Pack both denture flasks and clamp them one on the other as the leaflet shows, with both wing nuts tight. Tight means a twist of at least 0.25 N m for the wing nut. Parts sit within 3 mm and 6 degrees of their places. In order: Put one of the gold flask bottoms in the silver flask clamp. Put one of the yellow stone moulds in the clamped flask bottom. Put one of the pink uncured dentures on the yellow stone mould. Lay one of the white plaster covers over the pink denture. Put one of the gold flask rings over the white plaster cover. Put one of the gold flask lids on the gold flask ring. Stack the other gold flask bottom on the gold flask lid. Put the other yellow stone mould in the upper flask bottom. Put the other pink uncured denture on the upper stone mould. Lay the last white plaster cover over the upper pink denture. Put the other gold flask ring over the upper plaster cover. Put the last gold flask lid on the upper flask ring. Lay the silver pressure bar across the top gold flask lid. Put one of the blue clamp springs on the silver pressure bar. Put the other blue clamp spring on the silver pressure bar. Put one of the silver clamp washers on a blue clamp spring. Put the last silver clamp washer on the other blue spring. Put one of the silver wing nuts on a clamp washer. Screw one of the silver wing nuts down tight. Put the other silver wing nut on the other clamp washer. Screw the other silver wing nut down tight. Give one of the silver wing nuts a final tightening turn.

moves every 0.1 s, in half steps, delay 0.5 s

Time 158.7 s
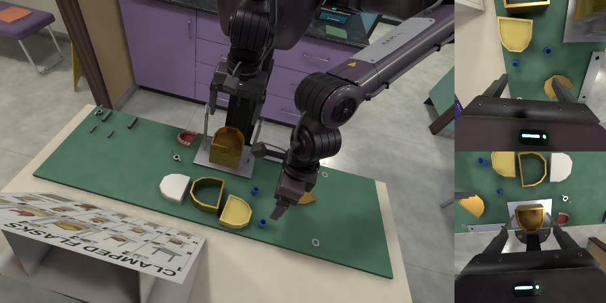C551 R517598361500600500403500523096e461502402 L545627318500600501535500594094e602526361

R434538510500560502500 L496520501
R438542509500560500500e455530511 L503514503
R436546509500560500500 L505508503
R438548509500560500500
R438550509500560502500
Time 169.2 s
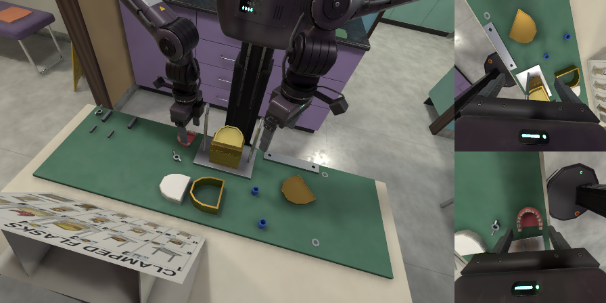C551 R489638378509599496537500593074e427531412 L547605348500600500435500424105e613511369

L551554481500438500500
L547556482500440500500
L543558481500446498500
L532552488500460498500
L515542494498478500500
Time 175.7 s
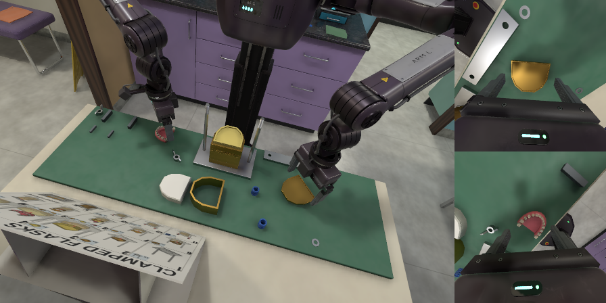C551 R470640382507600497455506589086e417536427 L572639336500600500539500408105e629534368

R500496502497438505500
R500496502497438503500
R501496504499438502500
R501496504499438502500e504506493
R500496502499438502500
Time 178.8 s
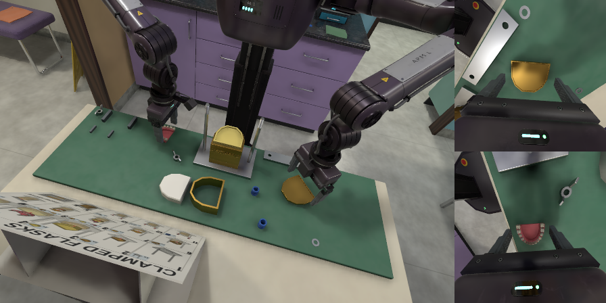C551 R470643381500600500466500406080e421536421 L572639336500600500539500408105e629534368

hold
R500496502
R500484502
R500468502
R500442502
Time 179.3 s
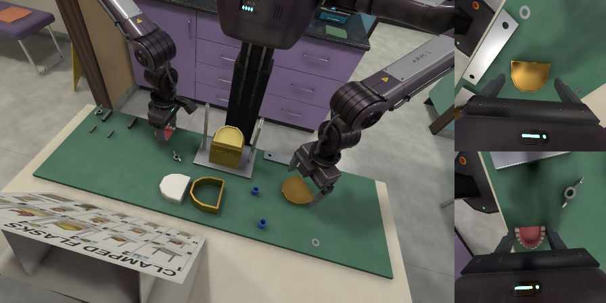C551 R470646381500600500467500406064e420539421 L572639336500600500539500408105e629534368

R500414502
R500392502e498448519
R504384499500504500500e506430517
R520386491500520500500e525418500
R539394482502538500500e541414484
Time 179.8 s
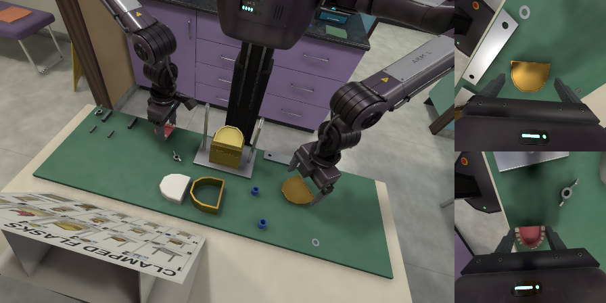C551 R470641381500600500467500406064e419538422 L572639336500600500539500408105e629534368

R552416477502548501500e550428469
R560436475500554500500e552442467
R560448475500558500500e550450469
R558452476500558500500e550462467
R558458476500558500500e553464471
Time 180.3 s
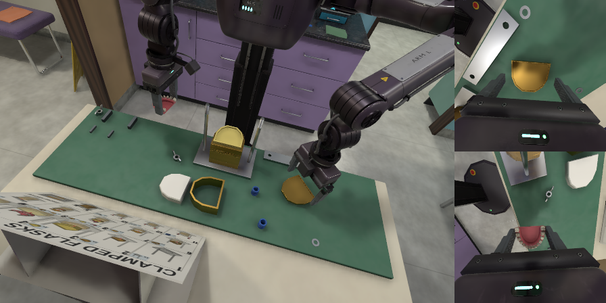C551 R473611380500600500457500410064e420521427 L572639336500600500539500408105e629534368

R560464475500558498500e554472468
R563472472498558500500e552488461
R567482471500558500500e560488461
R571492468500558500500e569486461
R572504468498556500500e565502455
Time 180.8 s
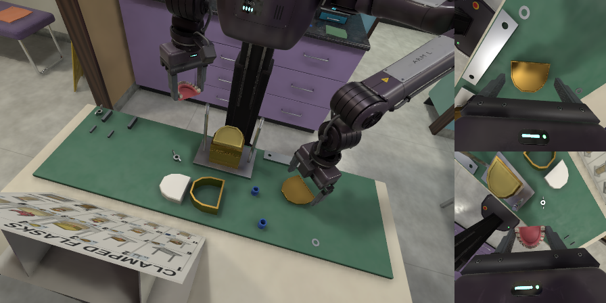C551 R489595372500600501417500445064e433505419 L572639336500600500539500408105e629534368

R563538472498550499500e555528447
R548572476500540498500
R524590488500522498500
R504590501
R497566505
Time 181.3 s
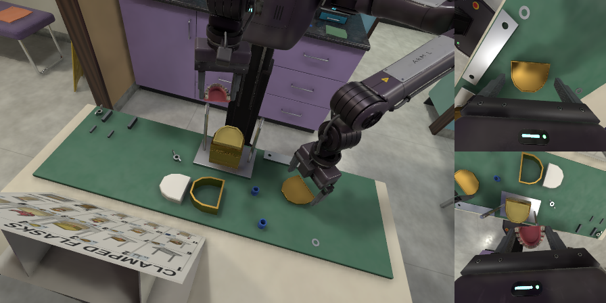C551 R508590363500600501400500498064e450499410 L572639336500600500539500408105e629534368

R497538505498500500500
R499524504
R499518504
R497512503
R497508503
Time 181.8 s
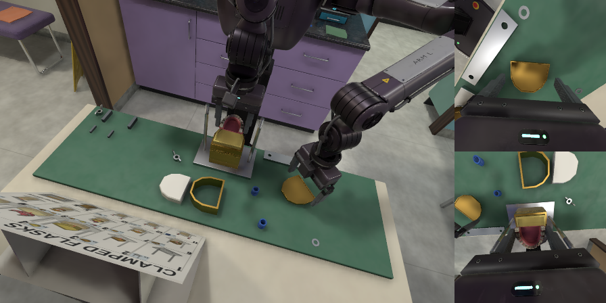C551 R517610359500600501402500522064e459511397 L572639336500600500539500408105e629534368

hold
R499500504
hold
hold
hold
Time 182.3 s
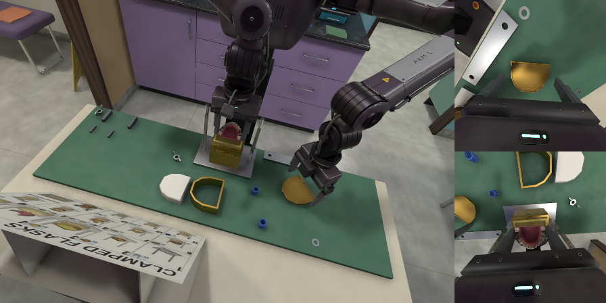C551 R517616359500600500402500522064e460515395 L572639336500600500539500408105e629534368

R497502505
R498506507500496500500
R498508507
R499508504
R499508502
R499508502
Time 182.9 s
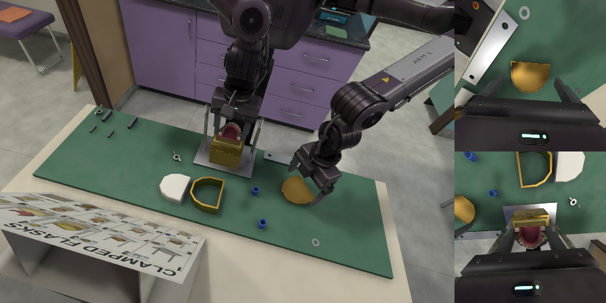C551 R517617359500600500402500522064e460515395 L572639336500600500539500408105e629534368

R499506502
hold
hold
R499498502
hold
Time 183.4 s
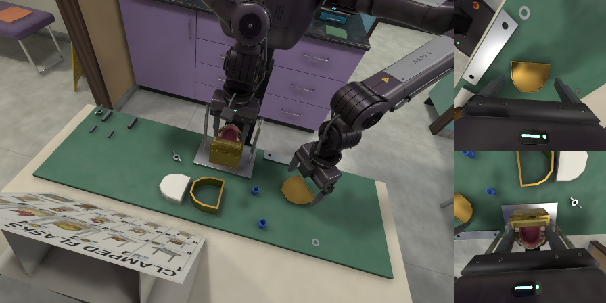C551 R517619360500600500402500520064e460516395 L572639336500600500539500408105e629534368

hold
hold
R499500502500500500514
R499500502500500500507
hold
hold
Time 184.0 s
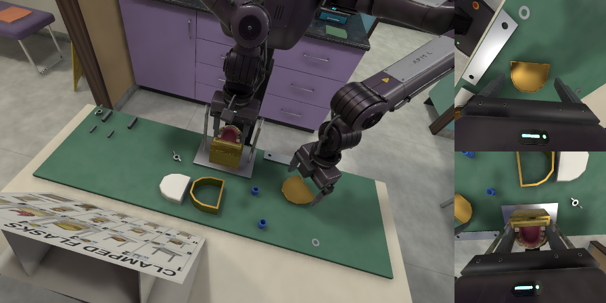C551 R517620360500600500402500520064e460517394 L572639336500600500539500408105e629534368

hold
R499490502
R499478502
R499450502
R499420504500498500500
R489416497500486500500
R475430483500470500524
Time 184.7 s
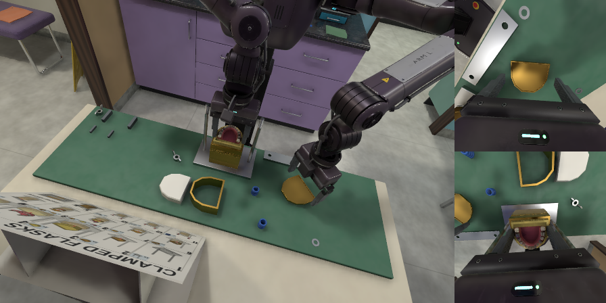C551 R517620360500600500402500520071e460517394 L572639336500600500539500408105e629534368

R465470474500456500500
R455518468500448500500e500496502
R453544466502444500500
R455548466500442500500
R455548466498440500500
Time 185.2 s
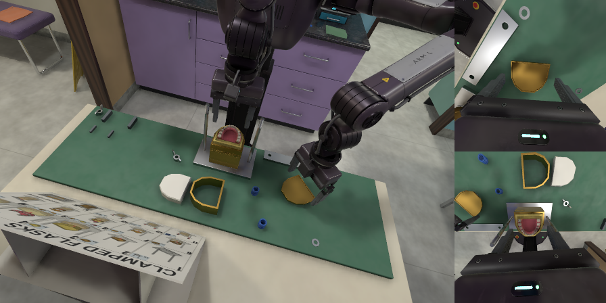C551 R516603359500600500401500512071e458509399 L572639336500600500539500408105e629534368

R453548466498440500500
R453548466500442500500e500532484
R453548466500442498500e489546482
R452548464500442498500e487556481
R452548462498442500500e489562480
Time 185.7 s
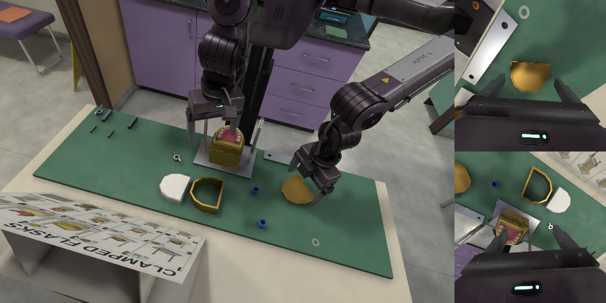C551 R504610349500600501408500461095e457507400 L572639336500600500539500408105e629534368

R455550468498446500500e492560483
R460552473498452500500e500558484
R475546483500466500500e501552487
R488536495500484500500e507542488
R496524499
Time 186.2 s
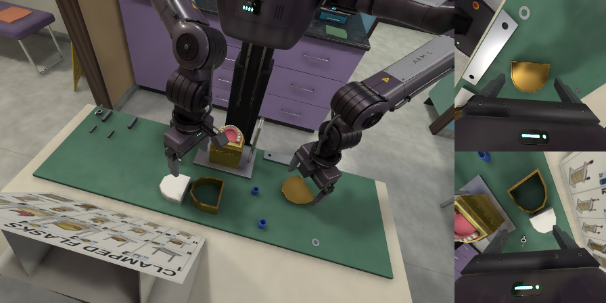C551 R491623338500600501443501417095e456517396 L572639336500600500539500408105e629534368

R500514502498498500500
R501506504
R499502504
hold
R499500502
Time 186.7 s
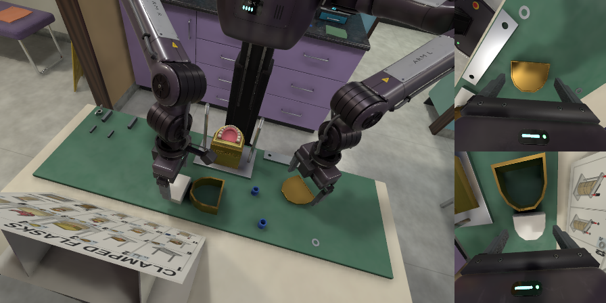C551 R483636332500600501472501404095e454531393 L572639336500600500539500408105e629534368

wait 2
R499504504
R499512504
R501524504500502500500
R501530504
R499526504
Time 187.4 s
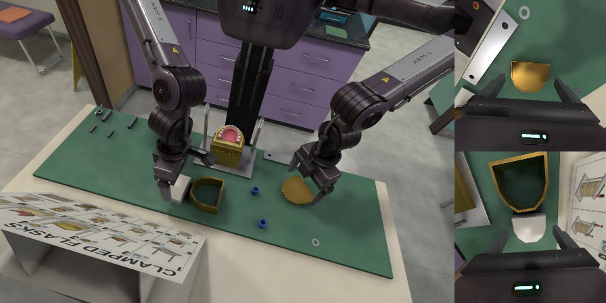C551 R483638332500600500473500404095e454532392 L572639336500600500539500408105e629534368

R499516504500500500468
R499508504
hold
hold
hold
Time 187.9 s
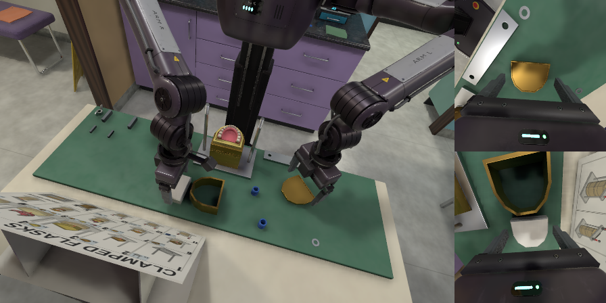C551 R484643332500600501472500404095e455535391 L572639336500600500539500408105e629534368

hold
R499496502
R499484502
R501464504500502500500
R508434508500510500500
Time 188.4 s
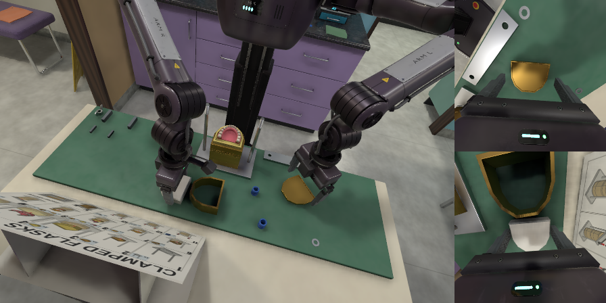C551 R484645333500600501472500404078e456537391 L572639336500600500539500408105e629534368

R516410515500522500500
R527408526500540500500
R538416536500554500500
R540422538500560500500
R542424537502562500500e502466510
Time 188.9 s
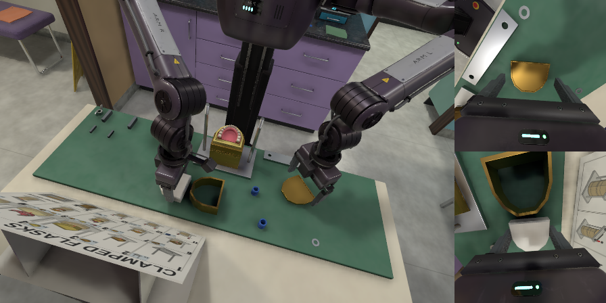C551 R484642332499600501471500404077e455535392 L572639336500600500539500408105e629534368

R542424537502562500500e515448511
R542426537500560500500e520436516
R542426539500560500500e521440518
R541428543500562500500e519446520
R542434545502562500500e521450520
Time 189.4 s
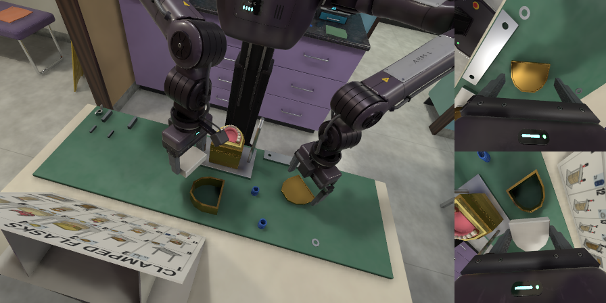C551 R492618339500600500436500423077e450524396 L572639336500600500539500408105e629534368

R546446544502562500500e522458515
R551482547500558500500e524476505
R551524547500552500500e520502491
R532564531500532500500e512530474
R512584514500512498500e505546468
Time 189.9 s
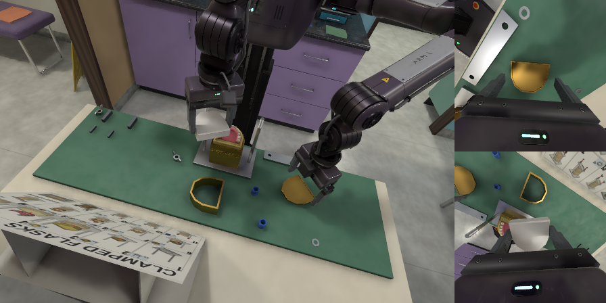C551 R505598350500600500404500473077e454508401 L572639336500600500539500408105e629534368

R499572504
R497546503e500536482
R497526505500500500500e501526487
R499516504
R501510504
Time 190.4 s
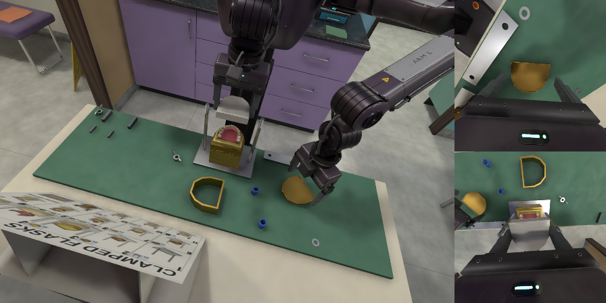C551 R517598361499600500402499521077e459504401 L572639336500600500539500408105e629534368

R499508502
hold
R499502502
hold
hold
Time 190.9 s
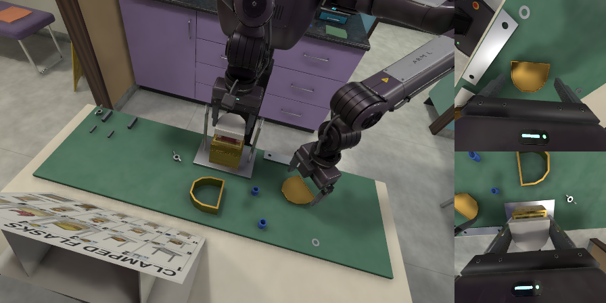C551 R517611361500600500402500522077e459512397 L572639336500600500539500408105e629534368

hold
hold
hold
R497500503
R497502503
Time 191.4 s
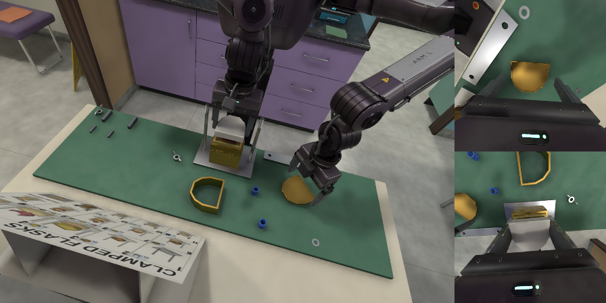C551 R518613361500600500402500522077e459513396 L572639336500600500539500408105e629534368

R497506503
R499506502
R499506502
R499508502
R499508502
R499508502
R499508502
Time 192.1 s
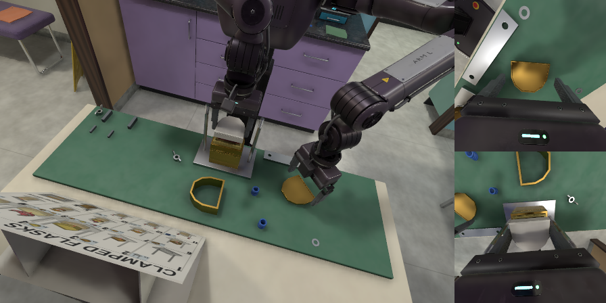C551 R517614361500600501402500522077e459514396 L572639336500600500539500408105e629534368

R499508504
R499508504
R497506503
hold
hold
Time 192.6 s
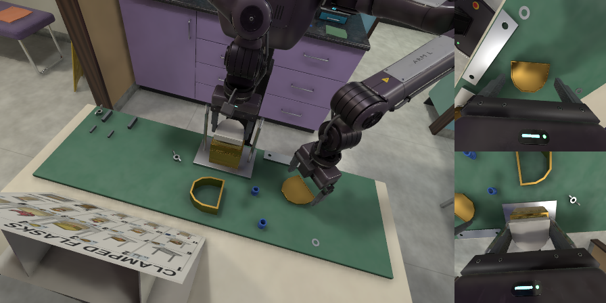C551 R517617361500600500402500522077e459515395 L572639336500600500539500408105e629534368

R499504502500500500514
R499504502500500500508
hold
hold
hold
hold
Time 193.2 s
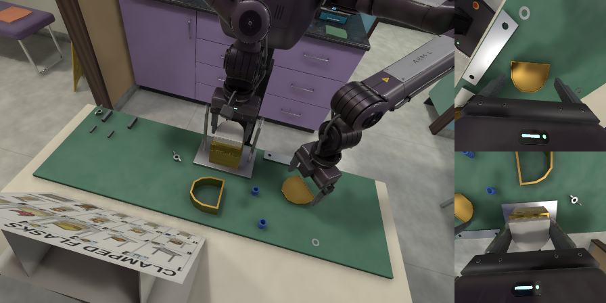C551 R517618361500600501402500522077e459516395 L572639336500600500539500408105e629534368

R499494504
R499482502
R499464502
R497434503
R496412501500496500500
